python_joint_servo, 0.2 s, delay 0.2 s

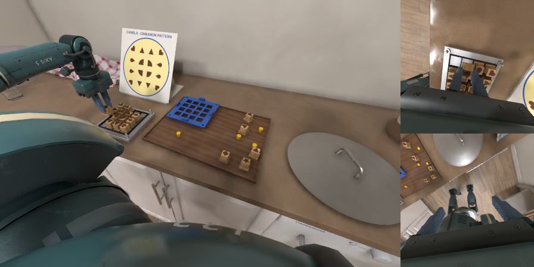R joints 161 28 -116 85 -30 109 -127, 323 -140 1361, 0 0 -100, 0 -100 0, 110. L joints 76 102 -77 85 -87 89 -91, 284 644 994, 0 0 -100, 96 27 -1, 22. Torso joints 414. Base. Head 37 44. Camera 95 49 1346, 57 43 -70, 60 -80 0
right.servo_j([2.816, 0.481, -2.019, 1.487, -0.531, 1.902, -2.213])
right.gripper.move(0.110)
left.servo_j([1.321, 1.789, -1.348, 1.481, -1.515, 1.560, -1.596])
left.gripper.move(0.022)
torso.move(0.414)
base.move(0.000, 0.000, 0.000)
head.move(0.641, 0.773)

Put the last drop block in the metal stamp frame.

left.servo_j([1.292, 1.796, -1.404, 1.490, -1.496, 1.468, -1.599])
left.gripper.move(0.013)
